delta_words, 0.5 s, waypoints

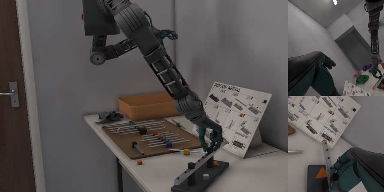R 239 482 1327, 0 100 0, 93 0 37, 19, tips 15 28 125, 25 59 126, 7 64 127, -10 41 57. L 130 120 1973, 34 71 -61, -34 70 62, 96, tips 15 12 123, 21 -106 124, 4 -106 125, -13 -107 122. Base. Camera 579, -1 20 98, 100 4 0

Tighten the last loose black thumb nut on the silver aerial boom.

R left 1 up 4 near 2 tipaway 1 ccw 27 open 18t500493500i499514500m500508499r500499506 L right 0 B500500500
